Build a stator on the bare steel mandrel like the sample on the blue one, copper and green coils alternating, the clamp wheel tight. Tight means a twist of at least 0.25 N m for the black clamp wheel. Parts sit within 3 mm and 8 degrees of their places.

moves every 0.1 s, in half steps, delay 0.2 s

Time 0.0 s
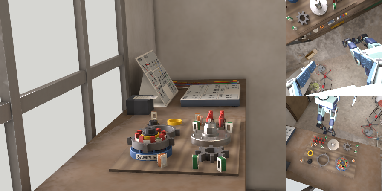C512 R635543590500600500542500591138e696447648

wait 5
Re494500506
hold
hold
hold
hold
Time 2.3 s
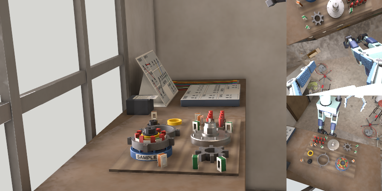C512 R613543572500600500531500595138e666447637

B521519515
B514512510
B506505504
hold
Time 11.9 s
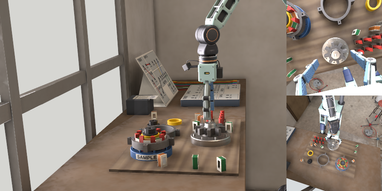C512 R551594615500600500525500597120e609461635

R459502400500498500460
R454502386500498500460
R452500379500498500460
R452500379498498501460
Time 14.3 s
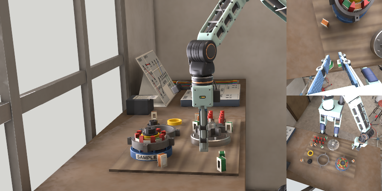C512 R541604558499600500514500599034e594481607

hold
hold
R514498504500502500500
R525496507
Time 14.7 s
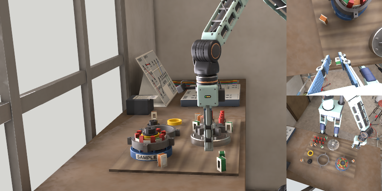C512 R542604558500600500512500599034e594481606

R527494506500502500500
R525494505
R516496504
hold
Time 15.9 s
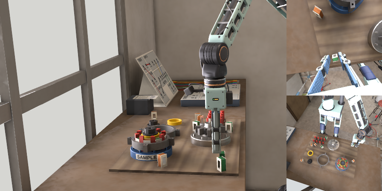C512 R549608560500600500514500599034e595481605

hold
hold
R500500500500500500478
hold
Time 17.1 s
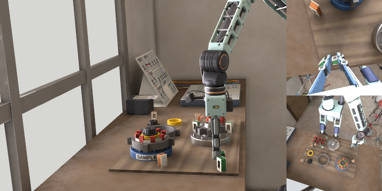C512 R549612560500600500514500599023e594482605

R509432529500526500500
R513422542500540500500
R517434555500556500500
R523462568499568498500
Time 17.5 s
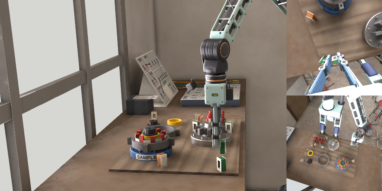C512 R550601564500600500529500596023e599476608

R527484582501582497500
R529494594501592497500
R532500597500596500500
R533500599502598499500
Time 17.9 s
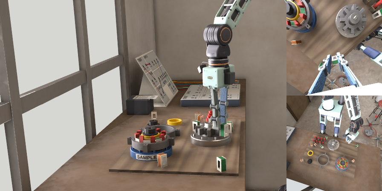C512 R556594583500600499581500558023e611463615

R533500599502600499500
R533500599501600497500
R533500599501598497500
R531498593502592499500
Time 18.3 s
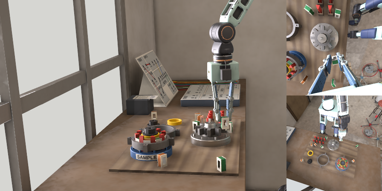C512 R564594604500600499599500487023e619457620

R530500583502582499500
R524502572502572499500
R518510557502558499500
R513522542502544499500
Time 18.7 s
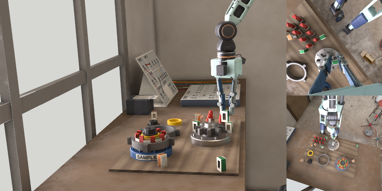C512 R569594621500600499576500435023e623454623

R506544525502528499500
R497558511500516500500e449526499
R494546502500508500500e458522500
R492522496
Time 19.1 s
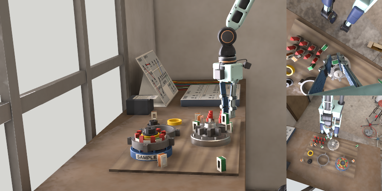C512 R571603629500600500552500415023e616457624

R494506495
hold
hold
hold
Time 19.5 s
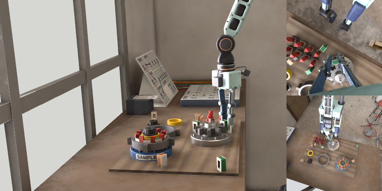C512 R570606628500600500552500414023e613459624

R499500498
R497502497500498500500
R494502495
R492500496
R489500493
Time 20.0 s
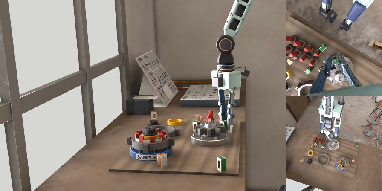C512 R570606628500600500552500415023e613459623

R484500490
R482502491
R484500490
R489500493
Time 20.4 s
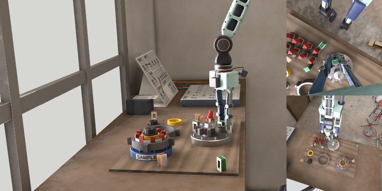C512 R567606626500600500552500415023e612460623

R492500496
hold
hold
R497502499501500502515
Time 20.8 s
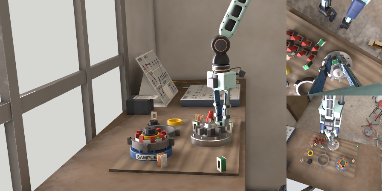C512 R565606625500600500552500415023e611461621

R497502499501500502505
hold
hold
R501498502
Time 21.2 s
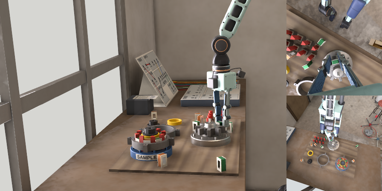C512 R565606625499600500552501415028e611461621

R503496503
R503486503
R503466503
R500462515499494498500
R492478534500484500500
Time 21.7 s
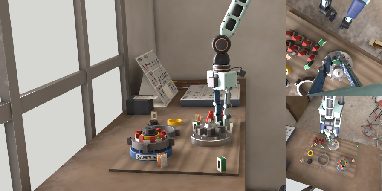C512 R565605626499600500552501415028e612460622

R483494560500472500506
R477500587500460500500
R472502611499450498500
R466502626500444500500
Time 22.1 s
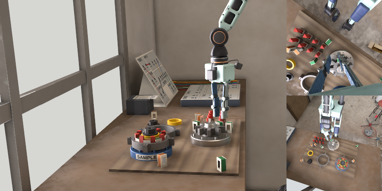C512 R563599635499600500565500424033e614458629

R463502631500442500500
R465500630500442500500
R468502621501444502500
R472506605501450502500
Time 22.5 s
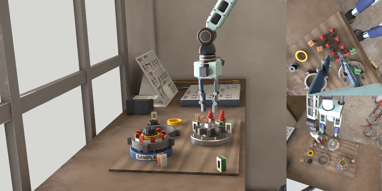C512 R557600659500600499588499452034e609461642

R476514579503462501500
R484522551503476501500
R492520528500488500500
R497510511500496500500
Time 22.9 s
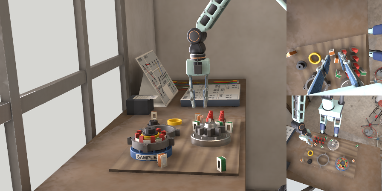C512 R550602683500600499599500489034e603468657

hold
hold
R499500498
hold
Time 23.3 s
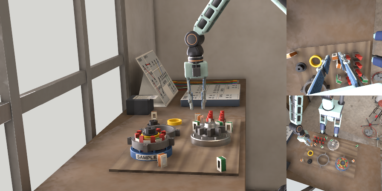C512 R550604686500600499600500493034e602469659

hold
hold
R499500498
hold
hold
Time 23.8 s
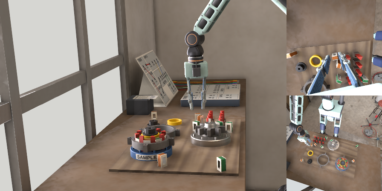C512 R549604685500600499600500493034e602469658

hold
R501514502500502500500
R501528502500506500500
R501540502
R499544503
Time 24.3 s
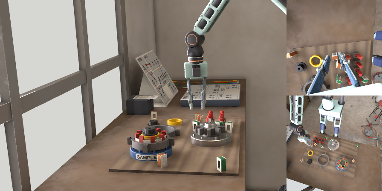C512 R550605685500600499600500492034e602470659

R500536500
R500522500
R500508500
hold
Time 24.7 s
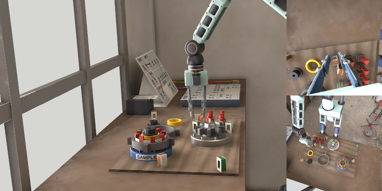C512 R550614686501600499599499490034e597475661

hold
R500500500500500500478
hold
hold
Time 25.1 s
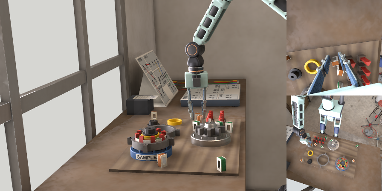C512 R550615686500600499599500490033e597475661

hold
hold
hold
hold
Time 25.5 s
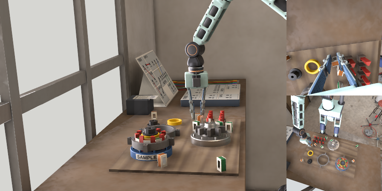C512 R549615686500600499599500490023e597475661

hold
R499478498e515486500
R501454496
R504428484500502500500
R508420466500504500500
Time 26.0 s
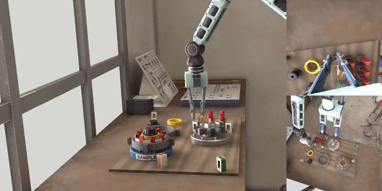C512 R549612685500600500600500490023e600472660

R514438431500506500500
R521464397499510498500
R524488375499512498500
R526498368499512498500
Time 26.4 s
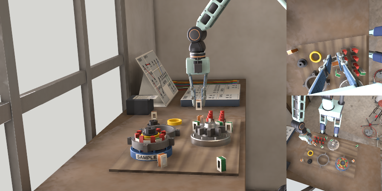C512 R552597674499600500599501486023e608462650

R523508378500510500500
R519518394500508500500
R513540427497506499500
R507560454497504499500
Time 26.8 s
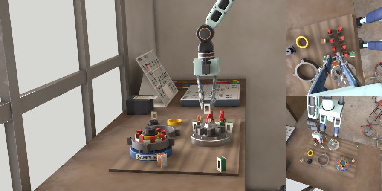C512 R557598647499600501598501478023e612459636

R499550477
R496526489
R498508494
hold
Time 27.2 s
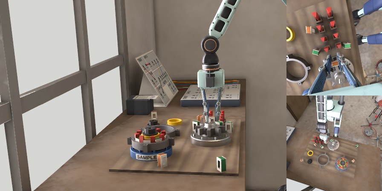C512 R558608638501600500597500476023e605464633

hold
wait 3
R501500502
hold
hold
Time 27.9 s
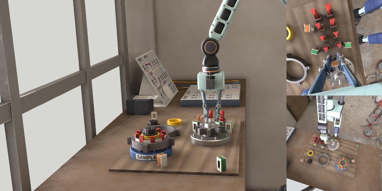C512 R558608638500600500597500476023e605464633

hold
R499500498
R496502495500498500500
R495502491
R496502489
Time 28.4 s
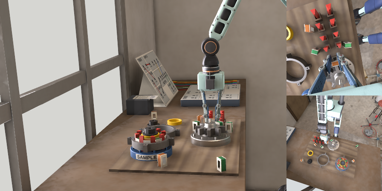C512 R558608638500600500597500476023e605464633

R498500486
R497500482
R494502479
R495500485
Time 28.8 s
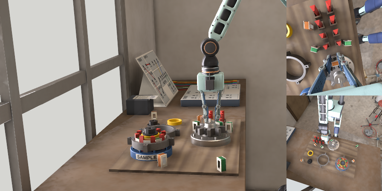C512 R557609634500600500597500477023e604465632

R496502489
R498502492
hold
R499502498
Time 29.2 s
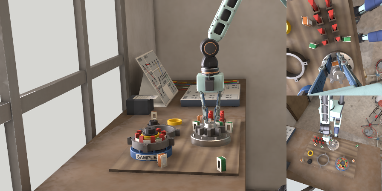C512 R556609632500600500597500477023e604465630

hold
hold
R500500500
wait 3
R500500500500500500514
R500500500500500500505
hold
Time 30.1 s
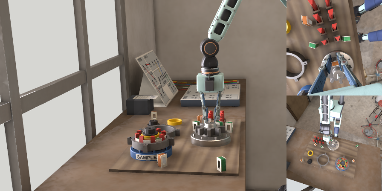C512 R556609632500600500597500477023e604465630

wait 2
R501500502
R501492504
R501470504
R501456504500498500500
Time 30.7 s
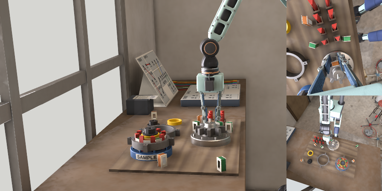C512 R556609632500600500597500477028e604465630

R503458503500492500500
R510472505500480500500
R518486509500460500500
R527498513499440498500
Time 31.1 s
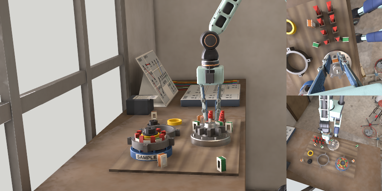C512 R556601633500600500598500479028e610461631

R534502517500422500500
R542500521500410500500
R544498522500406500500
R542504521500408500500
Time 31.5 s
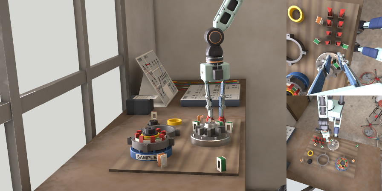C512 R563600636500600500595500530028e615457638

R537510518499418498500
R529514514501432497500
R520520511502454499500
R512520505500474500500
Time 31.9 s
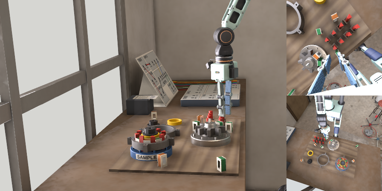C512 R571600640500600499562501578028e618456643

R506512500
R500504500500498500500
hold
hold
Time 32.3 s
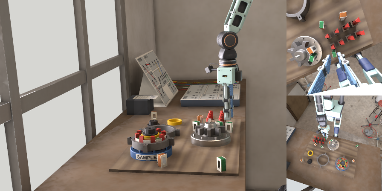C512 R574604641500600500542500591028e617457645

R501512502
R501528502
R500540500
R499544498
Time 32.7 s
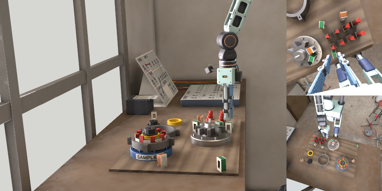C512 R574606642500600500541500591028e614458645

R500536500
R500522500
R500508500
R500502500
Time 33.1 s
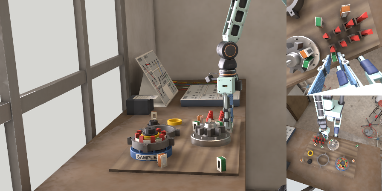C512 R574614642500600500542500591028e608462645

hold
R500500500500500500481
R500500500
hold
hold
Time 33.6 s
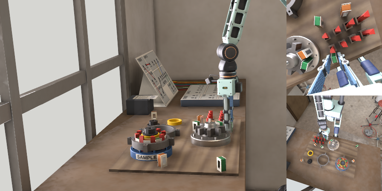C512 R574615642500600500542500591027e607463645

hold
hold
hold
hold
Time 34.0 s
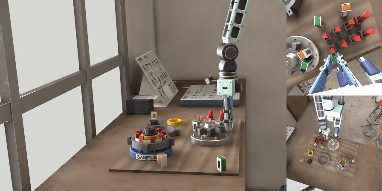C512 R574615642500600500542500591017e607463645

R500494500
R500486500
R500472500
R500458500
R501444502
